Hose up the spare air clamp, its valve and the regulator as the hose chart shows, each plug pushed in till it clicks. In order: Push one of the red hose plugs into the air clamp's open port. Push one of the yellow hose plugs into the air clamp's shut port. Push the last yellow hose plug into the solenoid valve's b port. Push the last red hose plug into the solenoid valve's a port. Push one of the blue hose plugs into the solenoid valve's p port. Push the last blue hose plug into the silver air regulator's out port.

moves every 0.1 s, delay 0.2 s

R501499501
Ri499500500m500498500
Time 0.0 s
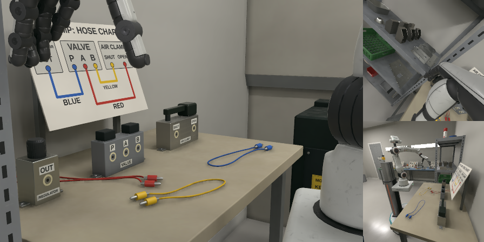C511 R469501364501600501407501536137t521485675i530648677m506649678r482650673l460647646e591438410

Ri497500500m500473498r500485502l500497502
R500500501i494500500m501437479r501441491l502469509
Ri493500499m502424446r502417458l509424494
Rm503447440r503432425l510415454
Rm502479459r502471436l506448436
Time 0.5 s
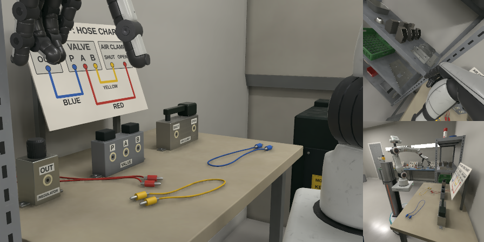C511 R469501364501600501407501536117t521484675i525648677m506598665r483605669l462624654e591438410

Rm501496485r501495468l501487452
Rm500499491l500502483
Rm500500493r501500497l501500495
Rl501500497 B499496500
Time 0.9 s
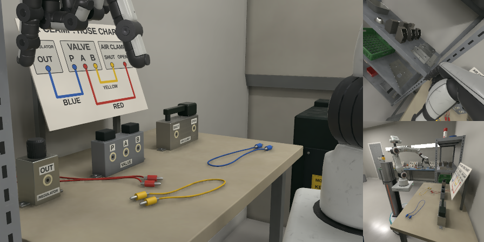C511 R469501364501600501407501537097t521484675i522643678m509562612r485557596l469554590e590438410

Rl501500497 B496486500
B492473500
Rl500501498 B489460500
B486450500
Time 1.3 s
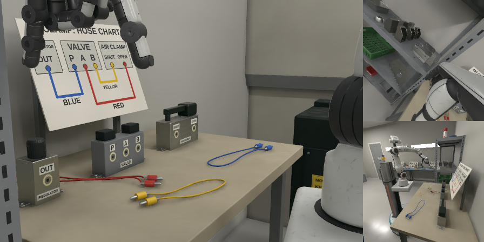C511 R471501367502600501407501536097t521484675i522643678m509562605r486557594l470554586e592438412

B484444500
B483441501
B484443501
B485447500
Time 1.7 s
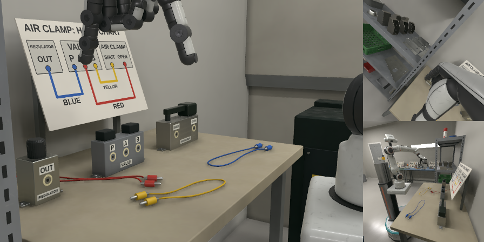C511 R485501386501600501407501536097t521484675i522643678m509562605r486557594l469555585e605438429

B488456500
B491467500
B494480500
hold
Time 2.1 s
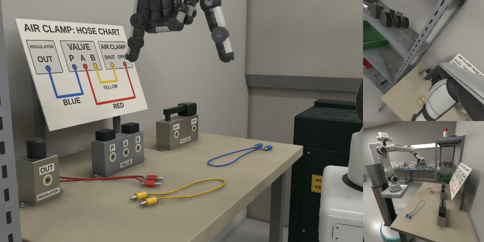C511 R498501402501600501407501536097t521484675i522643678m509562605r486557594l469555585e619438448

hold
hold
hold
hold
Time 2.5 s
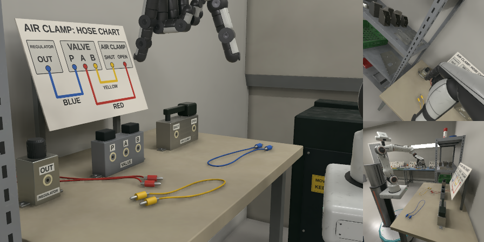C511 R501501406501600501407501536097t521484675i522643678m509562605r486557594l470555585e622438452

R499500509t500504501i500498500
R496501517500498500500t500507501i500494500
R493502528499496500500t500512501i500492499
R491503535499494501500t500514501i500493499
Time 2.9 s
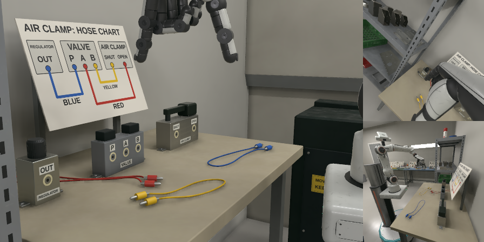C511 R500501408501600501407501536093t522487676i522639679m509562605r486557594l470555585e622438452

R489506539499490501500t500512500i500491499
R489509537499488501500t500511500i500488500
R489511532499487501500t500511500i500488500
R491511526499487501500t500511500i500487500
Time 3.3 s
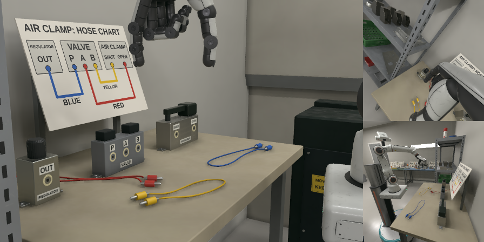C511 R496504423502600500403502524071t522503677i522628678m509562605r486557594l470555585e627438451

R492511521499488502500t500510500i500488493
R492511519499489502500t500509498i500488486
R493511516499489501500t500509493i502488480
R494511515499488500500t500510486i502490486
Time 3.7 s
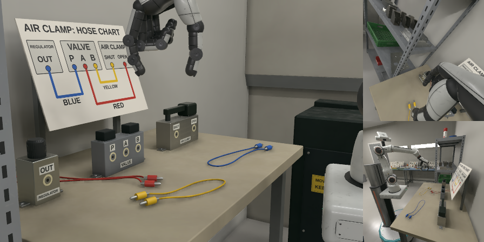C511 R492508432502600498400502507051t522515677i522612676m509562605r486557594l470555585e627438447

R494511514499488501500t501508485i502490493
R494512514498489501500t500503491i501492499
R495512513498489500500t501506491i500495500
R495511513499488500500t502511494i500497500
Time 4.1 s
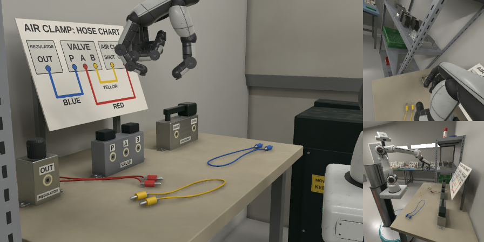C511 R489514439502600497401501486029t523529661i524595656m509562605r486557594l470555585e622437444

R495512514499487500500t502511496
R494513515498486500500t499496502i500499500
R494515517498485500500t500499499i501495499m500500499r500500498l501500498
R494516518499485499500t500501499i500499500m500500501r499500500l501500500
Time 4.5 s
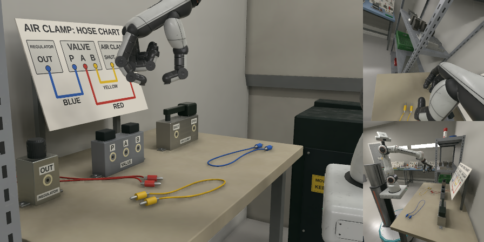C511 R486520445503600495405501468016t524540655i525592656m509562605r486557594l470555585e614437444

R494516519499484499500t501504498i500499500m500500501
R493517520498483499500t501505500i500502501r500500501l500500501
R494518523498482499500i500501500
R494519524498482499500
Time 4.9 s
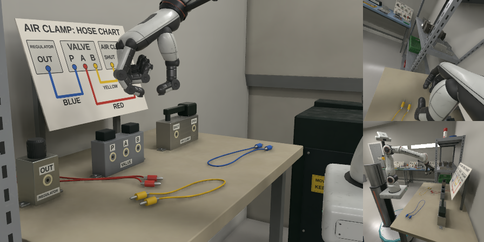C511 R484526453505600494416501446016t524539654i525590656m509562605r486557593l470555585e601437448

R494520524499482499500
R494521525499482498500
R494522526499482498500
R495524526499482498500
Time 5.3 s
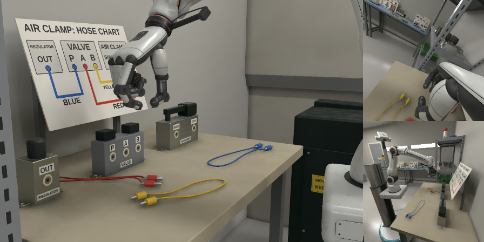C511 R481535463508600494434501425014t525542655i525591656m509562606r486557594l470555585e585441456

R495527526499482498500
R495531527499482498500
R496535526500483498500
R498538524500483498500
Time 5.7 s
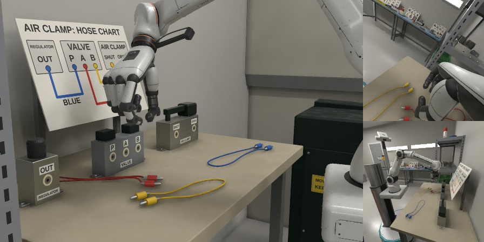C511 R478546475512599495457500409013t525542655i525591656m509562606r486557594l470555585e568450466

R499540519500485498500
R499541515500488498500
R500536509501492499500
R502529504501495500500
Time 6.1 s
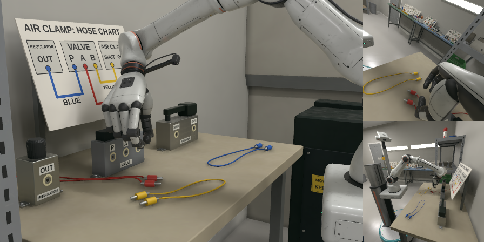C511 R477563485515599497480500402013t525542655i525591656m509562606r486557594l470555585e554463475

R503520501
R502512500501499500500
R501505500
hold
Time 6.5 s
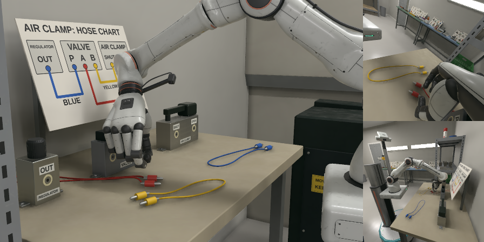C511 R477575487517599498487501401013t525542655i525591656m509562606r486557594l470555585e548471478

hold
hold
hold
hold
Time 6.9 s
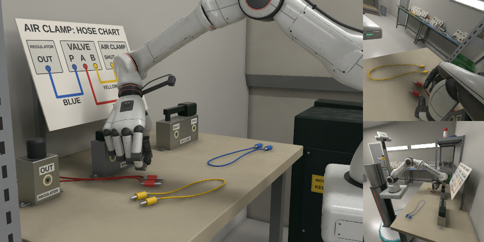C511 R477576487517599499487501401013t525542655i525591656m509562606r486557594l470555585e548471478

R502498500
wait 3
R504507497499498500500
R506513495499497501500
R506515496
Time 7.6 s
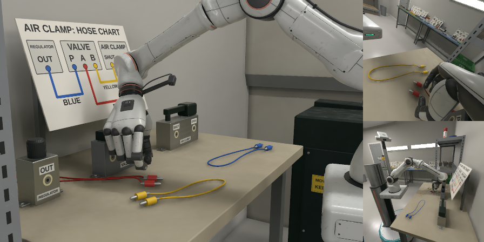C511 R477576487517599499487501401013t525542655i525591656m509562606r486557594l470555585e548471478

R505511499
R503508503
R501505506
R501504507
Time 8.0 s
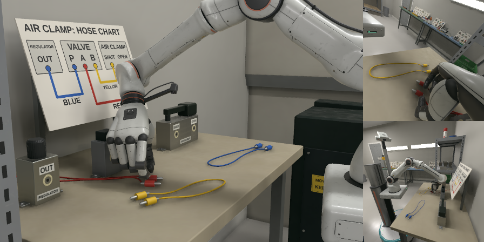C511 R479581486516599499490500400013t525542655i525591656m509562606r486557594l470555585e547472478

R502505507t500502500i500498501
R502506507501499500500t500504500i500496501
R502507506
R502508503t500504500i500495500
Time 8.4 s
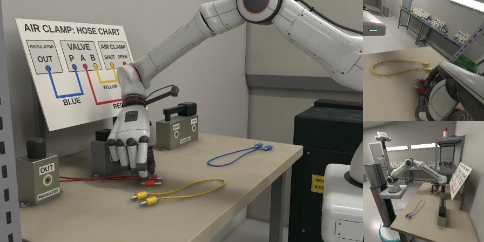C511 R479583488516599498490500401013t525542655i525591656m509562606r486557594l470555585e547473480

Ri500496501
Rt500503500
Rt500503500i500497501
R503506500t500504500i500497501
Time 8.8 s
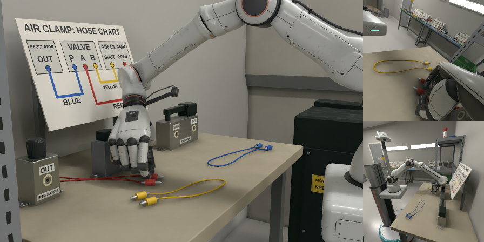C511 R479583490515599497490498400005t525547655i526584656m509562605r486557594l470555585e546474481

Rt500504500i500501502
Rt500502498i500497498m500500499r500500499l500500499
Rt500503498m500500497r500501497l500501497
Ri501495497m500500496r500500496l501501496
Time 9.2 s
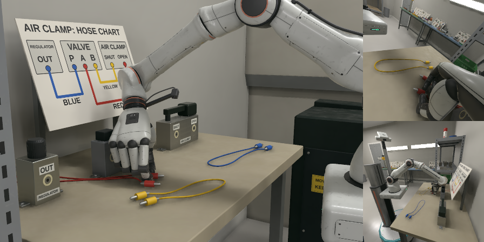C511 R479585490516599498490500400001t525550655i526582657m509562605r486557594l470555585e546475481

Rt501505498i501494498m500500496r500501496
Rt501506498m500500496r500501497l500500497
R501496499
R502490500500501500500t501507498i501493497m500500497r499501498l500501498
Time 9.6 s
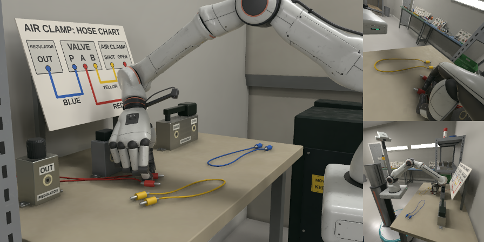C511 R480585490516599499491500400001t524549654i526581656m509562602r486557590l470556581e546474480

R503480501500504500500
R505473503501508500500t501509497i502492496m500501498r500500498l501501498
R508471506502512500500
R510473510502516499500t501510496i502490495m500500498r500501498
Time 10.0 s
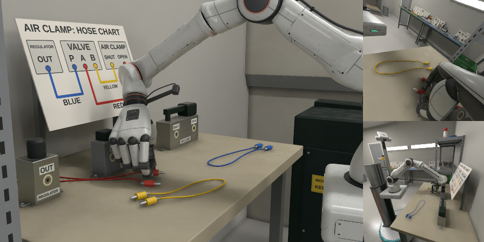C511 R480582490516599499489501401000t525549654i526580656m509562598r486558587l469557579e548472480

R511478512502518499500
R511483514502518499500
R511487515502518499500t502511495i502489494m500500498r500500498l500500499
R511489516502519499500
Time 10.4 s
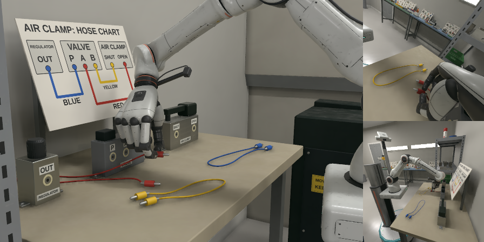C511 R483571493517599498470504405000t524550655i527580656m509562596r486559585l470558577e557462478

R511492516502518499500t502513495i502487494m500501498l500500498
R511493516503518498500
R511494515503518498500t502514494i502486492r499501499l501501499
R511494515502518499500
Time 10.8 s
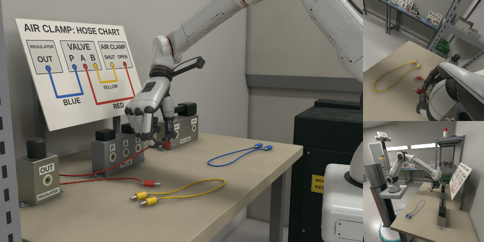C511 R488565500518598496441507419000t525550655i527580656m509563593r486559583l469558576e566456478

R511495517502518499500t502515493i502485491m500500498r500501498l500501499
R511496518502519498500
R511497517502519498500
R511497517502518499500t502517492i503484490m500500499r500501499l501500499
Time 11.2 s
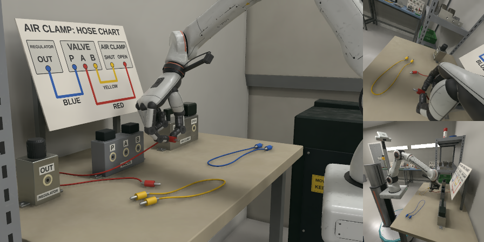C511 R493563507520598494422512439000t525550655i526579656m509563592r486560582l469559574e573451477

R511498517502518499500
R512498518501518498500
R512498518501518498500t503517492i504483490m500501499r499501498
R511498517501518499500
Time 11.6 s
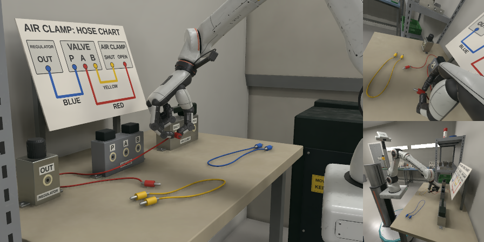C511 R497562514520597490408515464000t524550655i526579656m509563591r486561581l469559573e579448476

R511499516501519499500
R511499516501519498500m500500499l500501499
R511500516501518498500
R512500517501518499500
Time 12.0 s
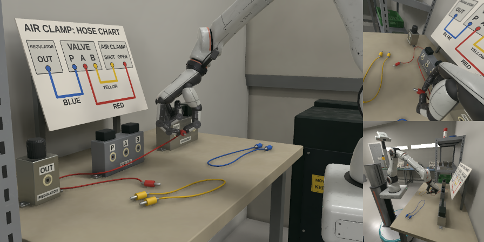C511 R501562520519597485402517488000t525550655i526579656m509564590r485561580l469559573e583446474

R512500517501518499500
R513500518501518499500
R513500518501518500500
R513501518501518500500
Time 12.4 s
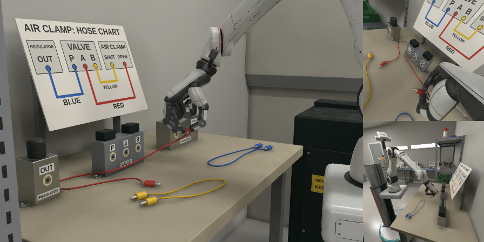C511 R506562527516597479403519516000t525550655i526579656m509564589r485561579l469560572e587444473

R512501517501519499500
R511501517501519499500
R512501517502519500500
R512502517502518500500
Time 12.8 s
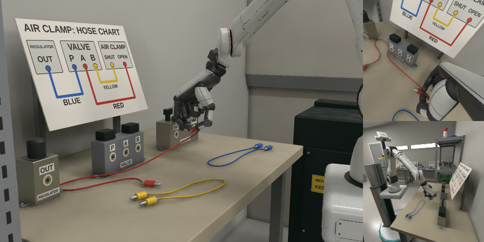C511 R510563535510596475411520542000t525550655i526579656m509564589r485561579l469560572e590443472

R512501516501518500500
R511501516501518500500
R511501516502519500500
R511502516502518500500
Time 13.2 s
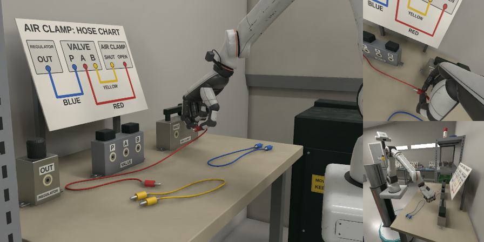C511 R515564543502597474430520568000t525550655i526579656m509564589r485561579l469560572e592442471

R511501516502518500500
R511501517502519500500
R510502516502519499500
R510503515502518499500
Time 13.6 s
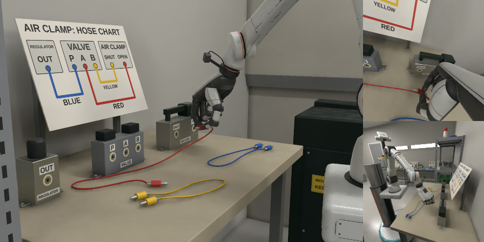C511 R519565551493597476451518586000t525550655i526579656m509564589r485561579l469560572e594442470

R509503515503517499500
R509503515503517499500
R507503514503517499500
R506503514502516499500
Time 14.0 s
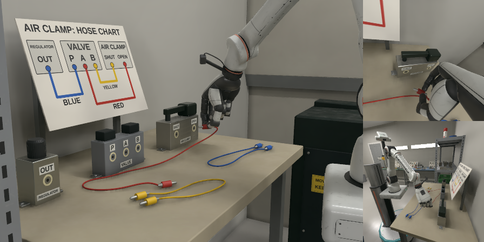C511 R522566559487597481477516596000t525550655i526579656m509564589r485561579l469560572e593442470

R506503515503517499500
R506503516503518498500
R504503516503517498500
R503504516503517498500
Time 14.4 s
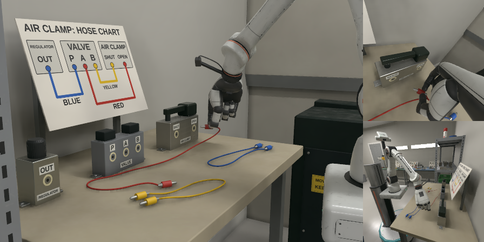C511 R525568566482598487502514599000t525550655i526579656m509564589r485561579l469560572e591443472

R502505516503517498500
R501505517503518498500t503516493i504483489
R499507517502518499500
R497508515502516499500
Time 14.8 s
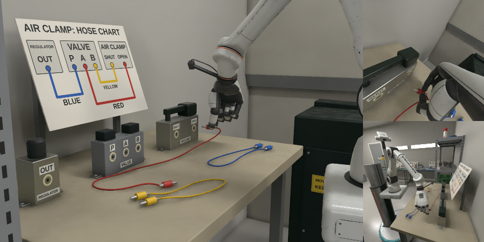C511 R526569574481598495528510595000t525550655i526579656m509564589r485561579l469560572e587445476

R494508512502513498500
R493506510501511498500
R493505507501507499500
R494504504501504500500
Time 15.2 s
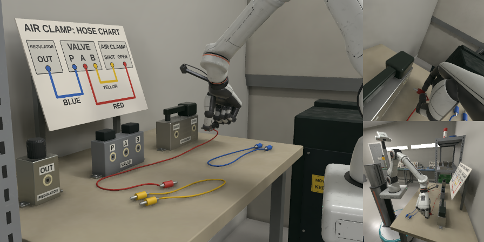C511 R525572581482598501548508587000t525550655i526579656m509564589r485561579l469560572e580450482

hold
hold
hold
R500498499
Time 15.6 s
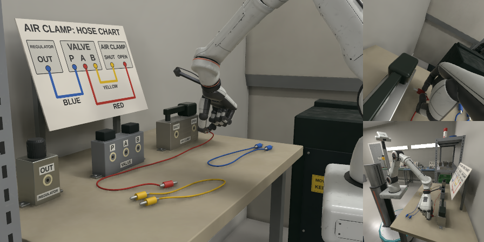C511 R522575584483599504557507582000t525550655i526579656m509564589r485561579l469560572e576454485

R499497500500500499500
R498495502
R496496503
R495497503
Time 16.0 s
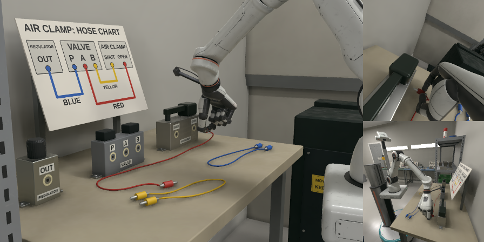C511 R521574584484599504557506582000t525550655i526579656m509564589r485561579l469560572e576454485

R494498503
R494498504501500500500
R495499503
R496499502
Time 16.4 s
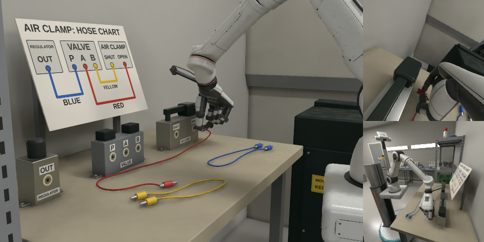C511 R519573586484599504557506582000t525550655i526579656m509564589r485561579l469560572e574455486

R498499501t501516493i504482488
R499499500
hold
hold
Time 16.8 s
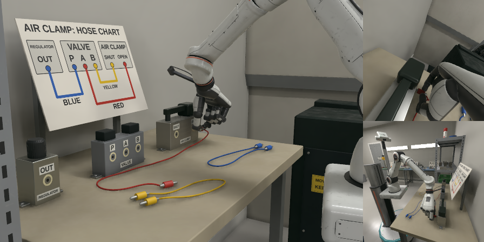C511 R517574587484599504557506582000t525550655i526579656m509564589r485561579l469560572e573456487

hold
R498499500
R494499502500501500500
R492498502500502500500
R493499502500502500500
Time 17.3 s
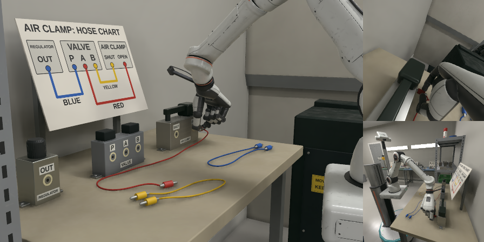C511 R517574587484599504557506582000t525550655i526579656m509564589r485561579l469560572e573456487

R494499501500502500500
R494498501
R494498501
R494499502500500500500
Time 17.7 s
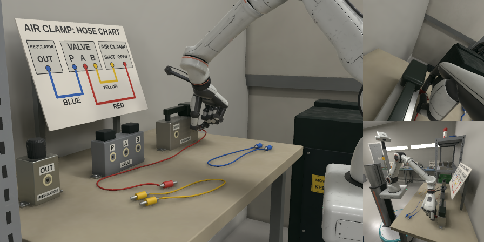C511 R515574588485599504560506580000t524551654i526580656m509564589r485561579l469560572e571458488

R494499502t504515495
hold
R494499501
R494499502
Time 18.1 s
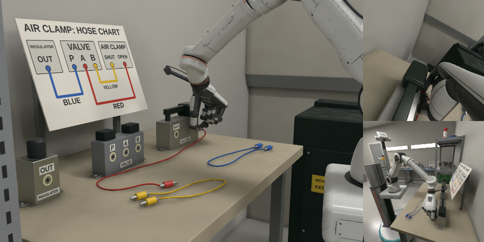C511 R514574588484599504561506579000t522551654i526580656m509564589r485561579l469560572e571459489

R494499502
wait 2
R496498500t505512496i504483489
R498498499t505510497i503485490
R500499497t505509497i503486490
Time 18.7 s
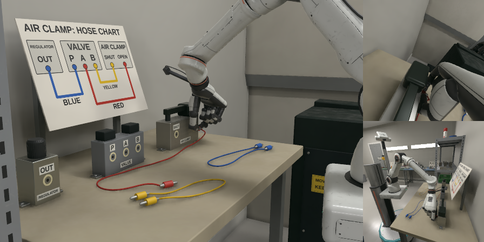C511 R514574589484599504561506579000t522551655i526580656m509564589r485561579l469560572e570459489

R502499496t504508497i503487491
R502499497i503487492
Rt503508498i503488493
hold
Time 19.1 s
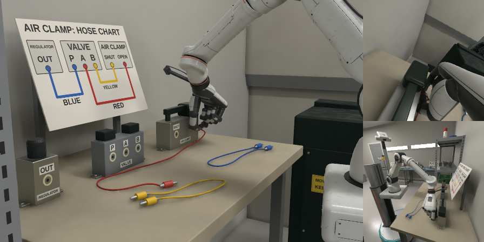C511 R514574588484599505560506580000t524551655i526580656m509564589r485561579l469560572e571458488

Rt502507498
Ri501489493
R501499498t501504499i500494497
R502499497t500501500i500499500
Rt500499500i500501500
Rt500498500i500501500
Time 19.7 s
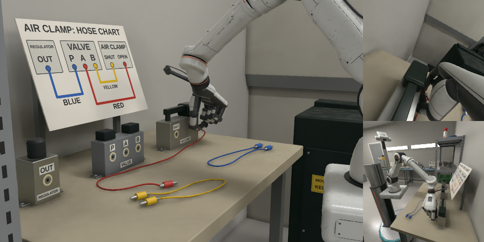C511 R514574588484599504560506580000t525551655i527580656m509564589r485561579l469560572e571458488

R502500498t500497499i500502499
Rt500497499i500502499
Rt500492499i499509499m500498506r500498505l501498504
Rt500492500i498512500m500499508l500499505
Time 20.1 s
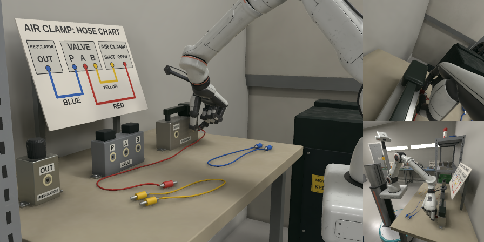C511 R515573588485599504560506580005t525548655i527583656m509564589r485561579l469560572e571458488

Ri498508500m500499508r500497509l502496506
Rm500500509r500499506l501498506
R501498499m500500508r500500505l500500504
R502497498m499500506r500500503l500500504
